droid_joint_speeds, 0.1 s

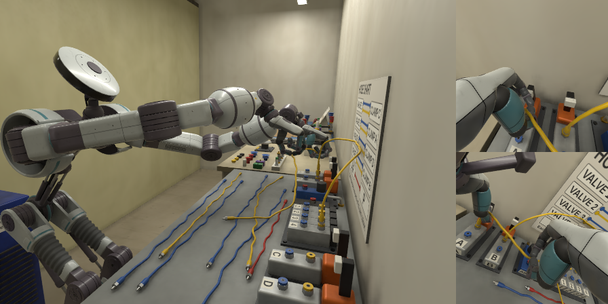R joints 138 -3 -90 60 61 -80 71, 927 240 169, 9 -1 -100, 99 -10 9, 0, tips 24 48 134, 28 67 136, 9 56 79. L joints 105 35 -32 65 39 -77 50, 1039 411 126, 24 -33 -91, -83 -56 -1, 0, tips 24 -48 134, 28 -66 136, 9 -54 93. Torso joints 281. Base. Camera 1027 -892 433, -30 93 -22, 95 32 1

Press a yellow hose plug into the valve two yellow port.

[0.06, 0.07, -0.08, 0.16, 0.05, 0.01, 0.11, 1.00, 0.000, 0.000, 0.000, 0.000, 0.000, 0.000, 0.000, 0.000, 0.000, 0.03, 0.01, 0.01, 0.06, 0.00, -0.06, 0.02, 1.00, -0.001, -0.023, -0.007, 0.000, 0.000, 0.000, 0.000, 0.000, 0.000, -0.023, 0.000, 0.000, 0.00]
